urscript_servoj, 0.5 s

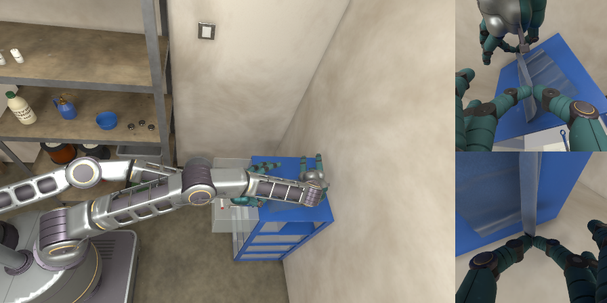R joints 73 45 -22 45 63 46 -117, 331 -1248 975, 54 -49 -68, 83 19 53, 0, tips 0 -13 233, 37 125 232, 0 14 236, -37 125 232. L joints -62 98 45 41 64 -17 -61, 278 -996 982, 17 -91 -38, -83 8 -55, 0, tips 0 18 230, 37 -124 232, 0 -9 232, -37 -124 232. Torso joints 4. Camera -265 -627 2049, 57 -13 -81, -5 -99 13
servoj([1.2763, 0.7826, -0.3878, 0.7934, 1.0961, 0.8006, -2.0444]) # right
rq_move(255) # right
set_thumb([0.000, -0.013, 0.233]) # right
set_index([0.037, 0.125, 0.232]) # right
set_middle([0.000, 0.014, 0.236]) # right
set_ring([-0.037, 0.125, 0.232]) # right
servoj([-1.0814, 1.7059, 0.7871, 0.7202, 1.1100, -0.2966, -1.0692]) # left
rq_move(255) # left
set_thumb([0.000, 0.018, 0.230]) # left
set_index([0.037, -0.124, 0.232]) # left
set_middle([0.000, -0.009, 0.232]) # left
set_ring([-0.037, -0.124, 0.232]) # left
set_torso([0.004])

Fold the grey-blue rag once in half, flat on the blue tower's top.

servoj([1.3684, 0.8453, -0.3404, 0.7575, 1.2291, 0.8639, -2.1247]) # right
set_thumb([0.000, 0.003, 0.225]) # right
set_index([0.037, 0.124, 0.232]) # right
set_middle([0.000, -0.010, 0.225]) # right
servoj([-1.1241, 1.7331, 0.7493, 0.6861, 1.2160, -0.2814, -1.2412]) # left
set_thumb([0.000, 0.008, 0.226]) # left
set_middle([0.000, 0.003, 0.226]) # left
